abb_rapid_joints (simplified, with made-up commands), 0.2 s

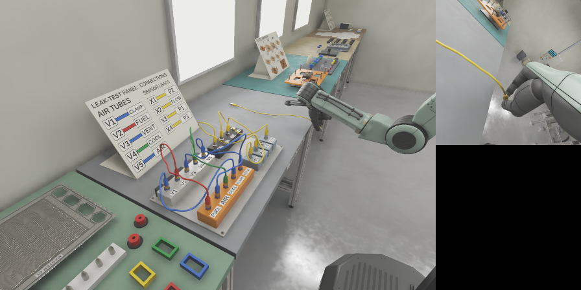R joints 14 16 88 -50 -103 70, 509 -274 866, -21 -16 -97, -14 -97 19, 0, tips 18 40 148, 22 65 150, 8 54 76, -13 51 67. Torso joints 692. Base. Camera 373 808 1410, 45 -70 -55, -85 -53 -2
MoveAbsJ [13.5,15.7,87.7,-50.4,-103.0,69.6], v10, fine, tool0;
g_MoveTo 0.2;
Set_thumb [17.8,40.4,147.7];
Set_index [22.0,65.5,149.8];
Set_middle [8.3,54.1,76.3];
Set_ring [-13.4,50.8,67.4];
Set_torso [692.4];
Set_base [0.0,0.0,0.0];

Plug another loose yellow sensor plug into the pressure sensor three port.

MoveAbsJ [12.9,11.9,99.9,-52.8,-104.1,69.7], v300, fine, tool0;
g_MoveTo 0.4;
Set_thumb [23.5,66.4,138.6];
Set_index [26.9,40.4,138.0];
Set_middle [8.2,54.0,76.2];
Set_ring [-13.3,50.8,67.3];
Set_base [0.1,0.0,0.0];
